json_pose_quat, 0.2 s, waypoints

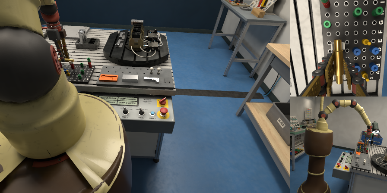R 712 113 990, 0 0 -100, -97 23 0, 21. Base. Camera -250 -154 1505, 72 -18 -67, -21 -98 4
{"arm": {"position": [0.712, 0.113, 0.990], "rotation": [0.002, 0.621, -0.784, -0.001], "gripper": 0.021}, "base": [0.000, 0.000, 0.000]}

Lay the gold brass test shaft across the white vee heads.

{"arm": {"rotation": [-0.001, 0.621, -0.784, 0.001], "gripper": 0.034}}
